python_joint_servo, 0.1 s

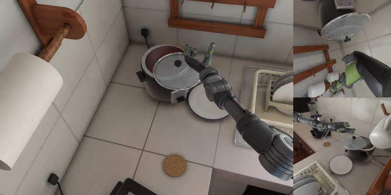R joints 119 -6 -58 74 57 17 -126, 583 -572 1242, 3 -94 33, 90 -12 -41, 83, tips 17 -1 114, 26 96 111, 6 102 114, -12 46 66, -26 44 59. Torso joints 830. Camera 480 201 1979, 25 -54 -80, -95 -30 -10
arm.servo_j([2.078, -0.106, -1.009, 1.296, 0.994, 0.297, -2.191])
arm.gripper.move(0.083)
arm.move_thumb(0.017, -0.001, 0.114)
arm.move_index(0.026, 0.096, 0.111)
arm.move_middle(0.006, 0.102, 0.114)
arm.move_ring(-0.012, 0.046, 0.066)
arm.move_little(-0.026, 0.044, 0.059)
torso.move(0.830)

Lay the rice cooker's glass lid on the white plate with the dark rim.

arm.servo_j([2.096, -0.093, -0.996, 1.269, 1.039, 0.235, -2.185])
arm.gripper.move(0.062)
arm.move_thumb(0.016, 0.010, 0.113)
arm.move_index(0.026, 0.085, 0.113)
arm.move_middle(0.006, 0.090, 0.114)
arm.move_ring(-0.012, 0.046, 0.064)
